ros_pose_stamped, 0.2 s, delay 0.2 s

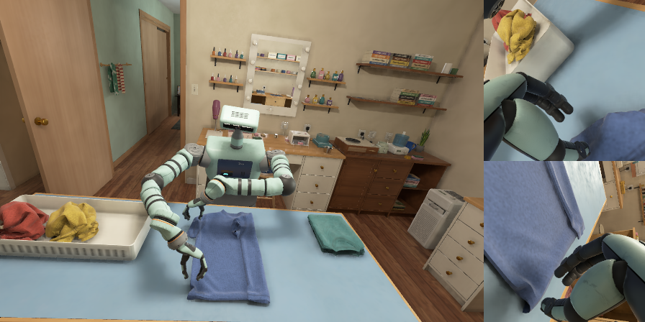R 720 -150 866, 42 0 -91, 0 100 0, 26, tips 13 21 104, 18 59 105, 4 59 105. L 424 -182 864, 0 0 -100, 0 100 0, 35, tips 12 -16 104, 18 -63 105, 3 -63 105. Base. Camera 1221 -96 1514, -91 11 -41, 7 99 11
right_pose: {position: {x: 0.7198, y: -0.1499, z: 0.8661}, orientation: {x: -0.001, y: 0.977, z: 0.001, w: 0.213}}
right_gripper: {position: 0.0256}
right_thumb: {thumb_x: 0.0127, thumb_y: 0.0206, thumb_z: 0.1040}
right_index: {index_x: 0.0177, index_y: 0.0590, index_z: 0.1052}
right_middle: {middle_x: 0.0039, middle_y: 0.0586, middle_z: 0.1049}
left_pose: {position: {x: 0.4241, y: -0.1816, z: 0.8643}, orientation: {x: 0.000, y: 1.000, z: 0.001, w: 0.001}}
left_gripper: {position: 0.0348}
left_thumb: {thumb_x: 0.0121, thumb_y: -0.0157, thumb_z: 0.1041}
left_index: {index_x: 0.0180, index_y: -0.0627, index_z: 0.1052}
left_middle: {middle_x: 0.0032, middle_y: -0.0635, middle_z: 0.1050}
base: {forward: 0.0000, left: 0.0000, turn_left: 0.000}

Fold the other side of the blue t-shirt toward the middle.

right_pose: {position: {x: 0.7193, y: -0.1496, z: 0.8351}, orientation: {x: -0.001, y: 0.977, z: 0.001, w: 0.213}}
right_gripper: {position: 0.0259}
right_thumb: {thumb_x: 0.0128, thumb_y: 0.0203, thumb_z: 0.1041}
right_index: {index_x: 0.0177, index_y: 0.0587, index_z: 0.1053}
right_middle: {middle_x: 0.0038, middle_y: 0.0594, middle_z: 0.1049}
left_pose: {position: {x: 0.4244, y: -0.1811, z: 0.8343}, orientation: {x: 0.000, y: 1.000, z: 0.001, w: 0.001}}
left_gripper: {position: 0.0349}
left_thumb: {thumb_x: 0.0122, thumb_y: -0.0155, thumb_z: 0.1041}
left_index: {index_x: 0.0179, index_y: -0.0623, index_z: 0.1051}
